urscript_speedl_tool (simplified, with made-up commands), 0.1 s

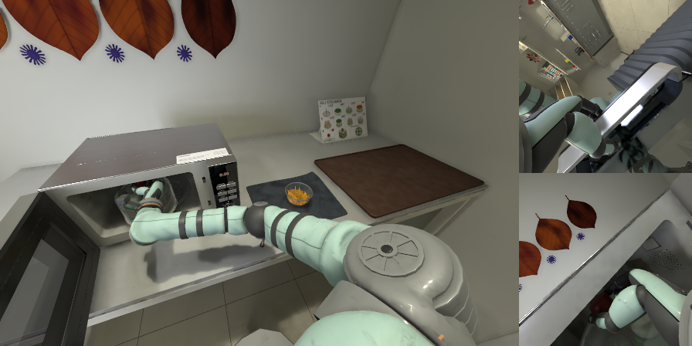R -387 359 438, -88 -2 47, 47 0 88, 17, tips 13 18 104, 13 59 105, 5 38 52. L -401 411 -43, 82 7 56, -56 -1 83, 25, tips 13 -21 104, 17 -58 105, 3 -58 105. Base. Head -38 36. Camera 1569, 0 59 80, 100 -1 0

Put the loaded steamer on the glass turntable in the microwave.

right: speedl(in_tool([-0.007, 0.108, 0.113, 0.00, 0.00, 0.00]), a=5)
right: rq_move(246)
right: set_thumb([0.000, 0.000, 0.000])
right: set_index([0.000, 0.000, 0.000])
right: set_middle([0.000, 0.000, 0.000])
left: speedl(in_tool([0.000, 0.000, 0.000, 0.00, 0.00, 0.00]), a=5)
left: rq_move(178)
left: set_thumb([0.000, 0.000, 0.000])
left: set_index([0.000, 0.000, 0.000])
left: set_middle([0.000, 0.000, 0.000])
set_base([0.000, 0.000, 0.00])
set_head([0.00, 0.00])
